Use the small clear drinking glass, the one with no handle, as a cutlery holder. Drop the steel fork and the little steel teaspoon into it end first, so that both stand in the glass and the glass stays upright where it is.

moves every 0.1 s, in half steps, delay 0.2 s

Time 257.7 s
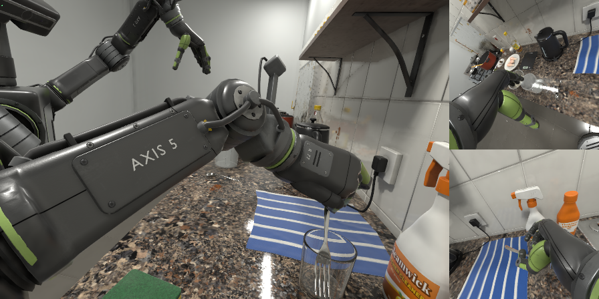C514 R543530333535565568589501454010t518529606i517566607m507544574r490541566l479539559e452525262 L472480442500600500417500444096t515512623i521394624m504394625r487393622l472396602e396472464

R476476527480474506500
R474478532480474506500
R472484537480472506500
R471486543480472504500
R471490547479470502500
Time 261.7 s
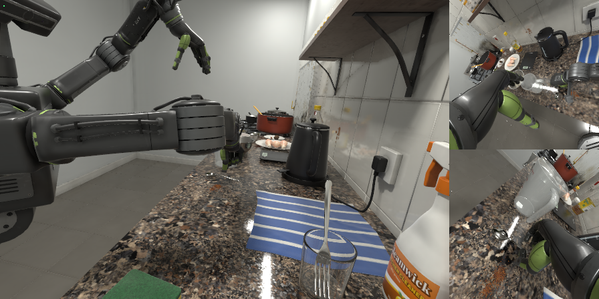C514 R506570441500600500521500598008t518531607i518564608m506543574r490541566l478539559e489513343 L471480442500600500417500444096t515512623i521394624m504394625r487393622l472396602e396472463

R500506504
Re498496505
hold
hold
hold
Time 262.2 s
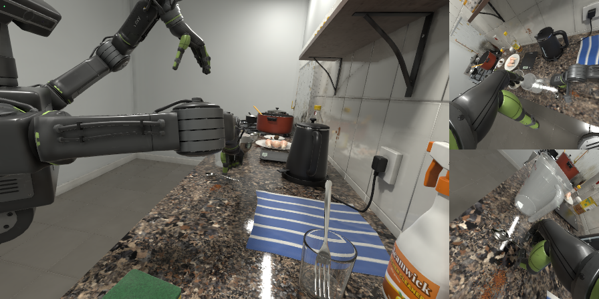C514 R506572442500600500521500598008t518531607i518564608m506543574r490541566l478539559e488513344 L471480442500600500417500444096t515512623i521394624m504394625r487393622l472396602e396472463

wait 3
R499498498
hold
hold
R497498499
R497500499
R497506499
R498510501
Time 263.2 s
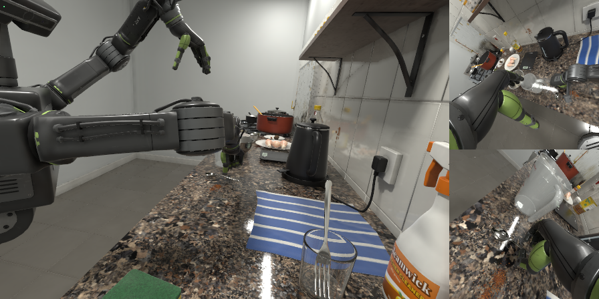C514 R506572442500600500521500598008t518531607i518564608m506543574r490541566l478539559e488514344 L471480442500600500417500444096t515512623i521394624m504394625r487393622l472396602e396472463

R498514501
R498516501
R498514501
R498512501
R498508501
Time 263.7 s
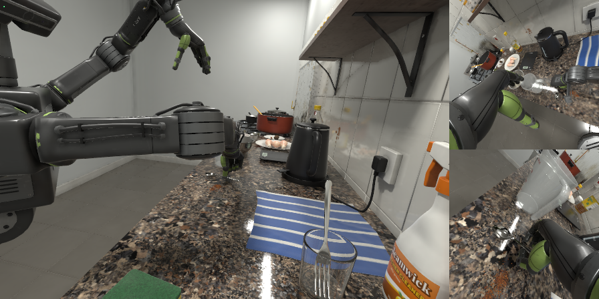C514 R506576442500600500521500598008t518531607i518564608m506543574r490541566l478539559e489516345 L471480442500600500417500444096t515512623i521394624m504394625r487393622l472396602e396472463

R497504499
hold
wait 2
Rt500505500i500495500
R500498500
Ri501495500
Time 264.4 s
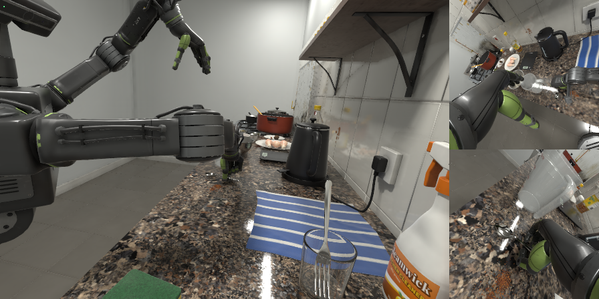C514 R506578442500600500521500598007t518531607i518564608m506543574r490541566l478539559e489517345 L471480442500600500417500444096t515512623i521394624m504394625r487393622l472396602e396472463

Ri501495500
Rt500501500i501495500
Rt500498500i500495500
Rt500496500i500497500
R497498499t500501499i500499499m500500499
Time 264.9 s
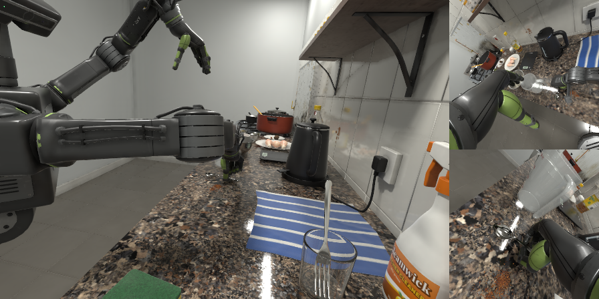C514 R507578442500600500521500598000t518536607i519556608m506543574r490541566l478539559e489517345 L471480442500600500417500444096t515512623i521394624m504394625r487393622l472396602e396472463

Rt501504497i501497497m500500497r500500497l500500498
Rt501507497i501495497l501500497
Rm500500497r500500497
Rm500500497r500500497l501501497
Rm500500497r500500497
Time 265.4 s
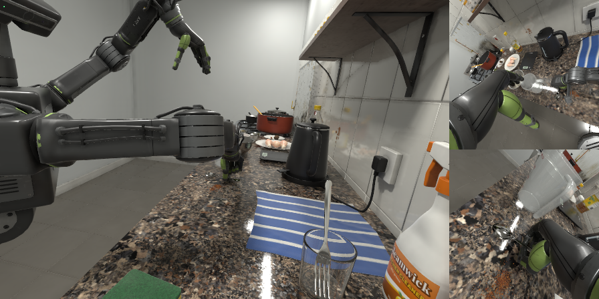C514 R507578442500600500521500598000t518536605i519553607m507543572r490541563l479539557e489517345 L471480442500600500417500444096t515512623i521394624m504394625r487393622l472396602e396472463

Rt500505498m500500497r500500497l500501498
Rm500500497r500500497l500500498
hold
Rm500500497r500501497l500501498
R497496499
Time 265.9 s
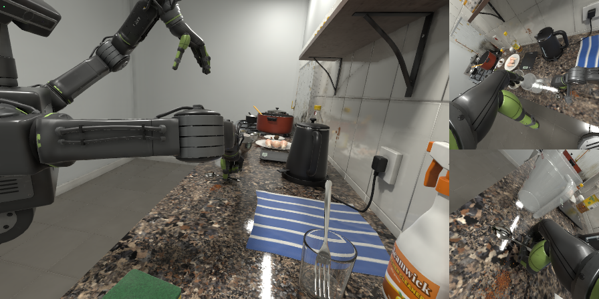C514 R507578442500600500521500598000t518536606i519552607m507543567r490540559l479540554e489517345 L471480442500600500417500444096t515512623i521394624m504394625r487393622l472396602e396472463

R497490499
R497484499i501496499m500501498r499501499l500501499
R497480499t501505498
R497480499r499501499
R496480500i500496498m500501499r500501499
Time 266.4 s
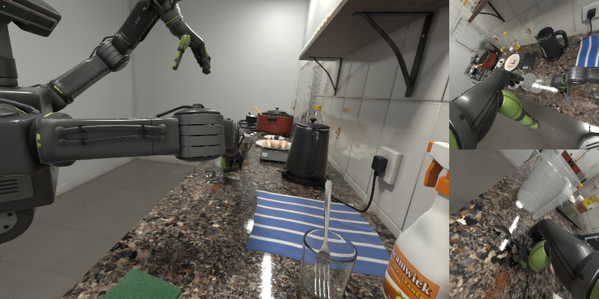C514 R507576442500600500521500598000t518537605i520551607m507544564r490542557l478542552e489516344 L471480442500600500417500444096t515512623i521394624m504394625r487393622l472396602e396472463

R495480498
R496478497i500495498
R497478495t501505498
R496480493
R494484494
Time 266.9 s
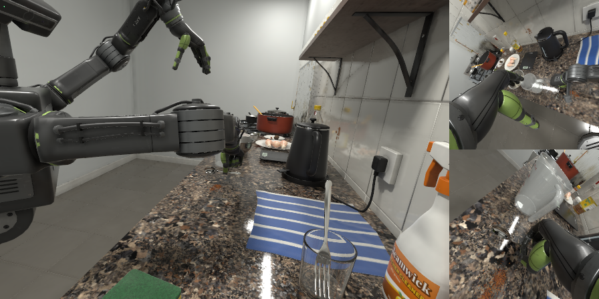C514 R506571441500600500521500598000t518538606i519551607m507545562r490543556l478542551e489514343 L471480442500600500417500444096t515512623i521394624m504394625r487393622l472396602e396472463

R496492497e499490503
hold
hold
hold
R497492495
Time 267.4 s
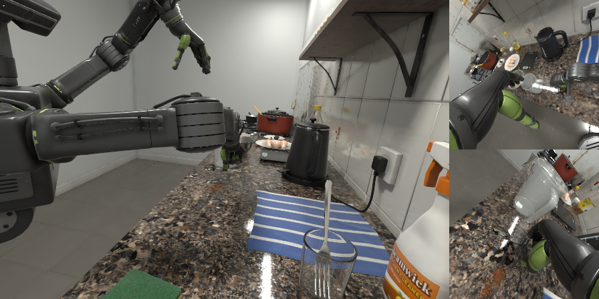C514 R506569441500600500521500598000t518538606i519551608m507545562r490543556l478542551e488512343 L471480442500600500417500444096t515512623i521394624m504394625r487393622l472396602e396472463

R497484490501500497500
R495478487501498493500
R494478485500498491500
R495476482500498491500
R495472478499498489500
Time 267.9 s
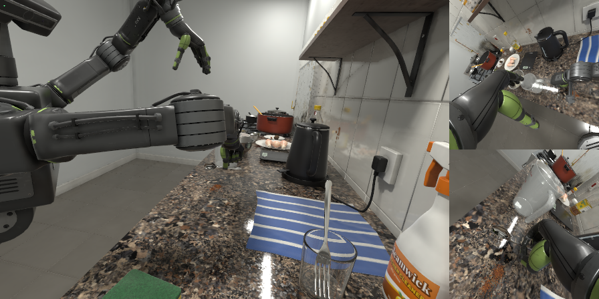C514 R506566438503600500520499598000t518538606i519551608m507545562r490543556l478542551e489509339 L471480442500600500417500444096t515512623i521394624m504394625r487393622l472396602e396472463

R495470473498496488500
R495466469500496487500
R494464464500496487500
R494462460499496485500
R497462456498496483500
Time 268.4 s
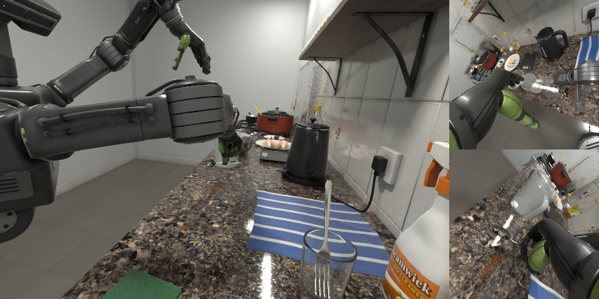C514 R506558431515599500517497599000t518538606i519551608m507545562r490543556l478542551e488504331 L471480442500600500417500444096t515512623i521394624m504394625r487393622l472396602e396472463

R500460454499496482500e492478455
R502458449499496482500e489478449
R504458444499496482500
R505458438499494480500
R506456435499494480500
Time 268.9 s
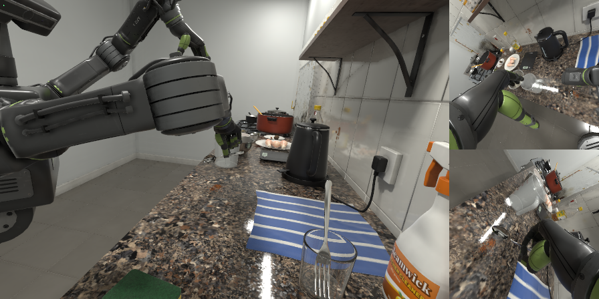C514 R507547418531595501513495599000t518538606i519551608m507545562r490543556l478542551e486498316 L471480442500600500417500444096t515512623i521394624m504394625r487393622l472396602e396472463

R507458433499496480500
R509462432498496479500
R512464430498494479500
R516464428499494480500e470512432
R518468427499496480500e469518433
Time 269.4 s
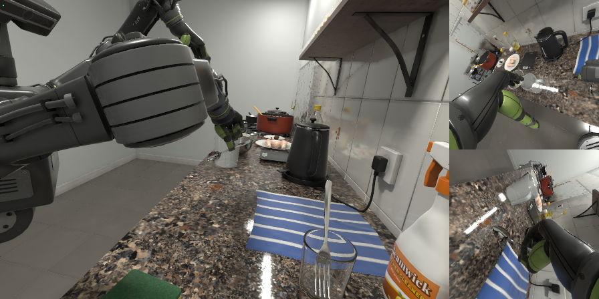C514 R511536399549587502507494600000t518538606i519551608m507545562r490543556l478542551e480500297 L472480442500600500417500444096t515512623i521394624m504394625r487393622l472396602e396472463

R518470424498496479500e466522437
R519472426498494479500
R520474428498494479500
R525478428499496478500
R527482427500496479500
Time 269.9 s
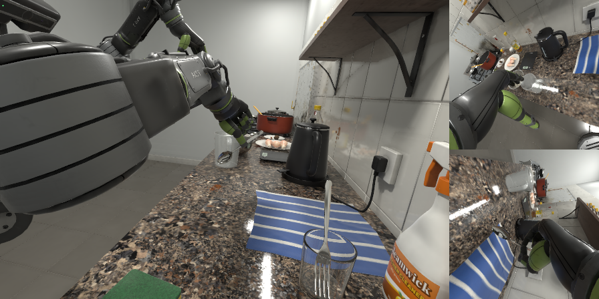C514 R517528379565575504500494600000t518538606i519551608m507545562r490543556l478542551e470507279 L471480442500600500417500444096t515512623i521394624m504394625r487393622l472396602e396472463

R527484429499496480500
R529484432499496480500
R529490435499494480500
R528494437499496480500
R530494441499496480500
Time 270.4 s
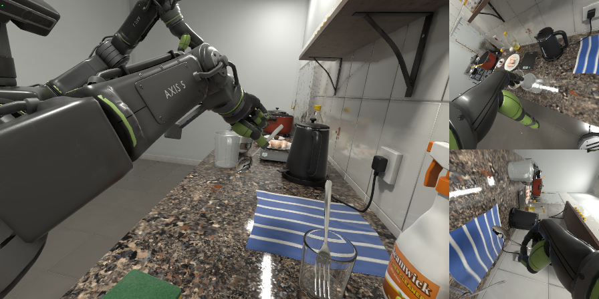C514 R526523359579561508494495600000t518538606i519551608m507545562r490543556l478542551e459518267 L472480442500600500417500444096t515512623i521394624m504394625r487393622l472396602e396472463

R532494442499496480500
R531498447499496482500
R528502451499496485500
R526502456499496485500e478524489
R527502461499498485500e485520492
